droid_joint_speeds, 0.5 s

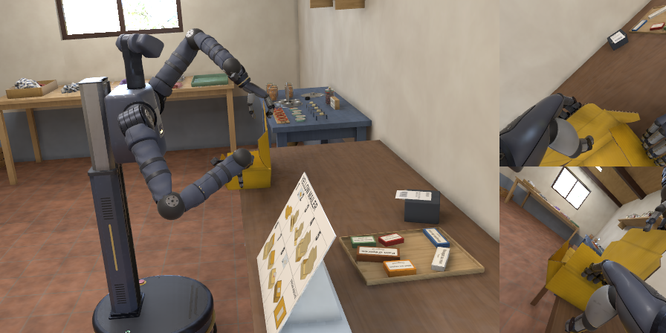R joints 21 37 -25 112 -86 68 128, 429 -75 858, 3 46 -89, 5 89 46, 83, tips 15 -2 125, 21 96 126, 4 96 125, -13 96 122, -28 96 107. L joints 140 18 -125 106 98 -53 75, 523 29 1073, -2 0 -100, -99 12 2, 45, tips 15 -25 124, 21 -88 125, 4 -83 125, -12 -78 122, -27 -90 109. Torso joints 632. Base. Camera 386 -2010 1517, 4 95 -31, 100 -6 -6

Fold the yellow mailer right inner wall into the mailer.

[0.01, -0.02, -0.02, -0.01, -0.02, -0.01, 0.00, 0.13, 0.000, 0.000, 0.000, -0.002, 0.002, -0.003, 0.000, 0.000, 0.000, 0.000, 0.000, 0.000, 0.000, 0.000, 0.000, 0.00, 0.00, 0.00, 0.00, 0.00, 0.00, 0.00, 0.58, 0.001, -0.006, 0.000, 0.000, 0.000, 0.000, 0.000, 0.000, 0.000, 0.000, 0.000, 0.000, 0.000, 0.000, 0.000, 0.000, 0.000, 0.000, 0.000]
